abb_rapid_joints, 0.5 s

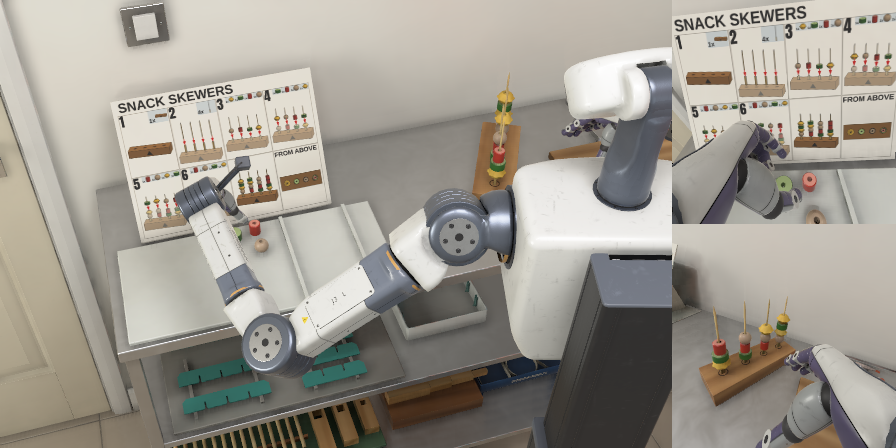R joints 74 56 -85 115 -117 36 -124, 535 -93 153, -3 48 -88, 94 32 14, 96, tips 15 -12 123, 21 106 124, 4 106 125, -13 107 122, -28 104 102. L joints -27 50 49 93 76 -62 16, 409 622 95, 29 -42 -86, -82 -58 0, 27, tips 15 -18 124, 15 -77 125, 6 -44 74, -10 -40 66, -21 -39 60. Torso joints 730. Base. Camera -840 372 1261, 72 3 -69, 2 -100 -1
T_ROB_R: MoveAbsJ [73.9,56.1,-84.5,115.3,-117.4,36.2,-123.7], vmax, fine, tool0;
T_ROB_R: g_MoveTo 96.0;
T_ROB_R: Set_thumb [15.0,-12.0,123.1];
T_ROB_R: Set_index [21.1,105.7,124.2];
T_ROB_R: Set_middle [4.0,106.2,125.3];
T_ROB_R: Set_ring [-12.5,106.7,121.6];
T_ROB_R: Set_little [-28.1,104.4,102.2];
T_ROB_L: MoveAbsJ [-27.0,50.0,48.7,92.9,75.8,-62.2,15.6], vmax, fine, tool0;
T_ROB_L: g_MoveTo 27.1;
T_ROB_L: Set_thumb [14.7,-17.9,124.4];
T_ROB_L: Set_index [15.2,-76.6,125.4];
T_ROB_L: Set_middle [6.3,-43.5,73.9];
T_ROB_L: Set_ring [-9.9,-40.4,65.8];
T_ROB_L: Set_little [-21.4,-39.0,59.6];
Set_torso [729.7];
Set_base [0.0,0.0,0.0];

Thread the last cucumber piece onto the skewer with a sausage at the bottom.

T_ROB_L: MoveAbsJ [-25.3,49.0,46.9,85.6,77.1,-59.8,8.6], vmax, fine, tool0;
T_ROB_L: g_MoveTo 27.2;
T_ROB_L: Set_thumb [14.8,-18.6,124.4];
T_ROB_L: Set_index [15.3,-76.7,125.4];
T_ROB_L: Set_middle [6.3,-43.5,73.8];
T_ROB_L: Set_ring [-9.9,-40.4,65.2];
T_ROB_L: Set_little [-21.7,-39.5,58.7];
Set_base [-0.1,-0.2,0.0];
